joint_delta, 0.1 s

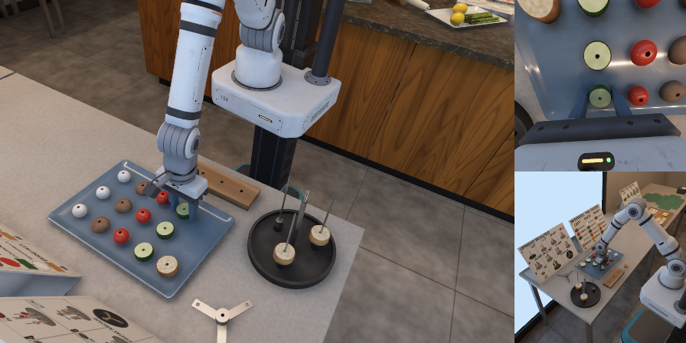R joints -15 43 111 0 26 9, 540 129 21, 0 0 -100, 10 -99 0, 43. Torso joints 522. Base. Camera 931 534 708, -63 -35 -70, -57 82 10

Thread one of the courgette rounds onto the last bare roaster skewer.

R500501500500500500498 B500500500
